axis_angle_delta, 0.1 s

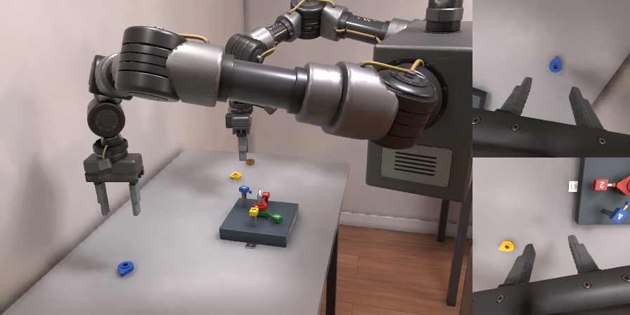R 546 -61 146, 0 0 -100, -45 89 0, 52. L 599 371 163, 0 0 -100, 91 41 0, 59. Camera -90 982 626, 50 -78 -38, -85 -52 -5

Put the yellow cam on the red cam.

right position: 3.9 -4.2 -0.9; rotation: 0.00 0.00 -1.00 28.2; gripper: 5.6
left position: 0.1 -0.1 0.0; rotation: 0.45 0.86 -0.23 0.1
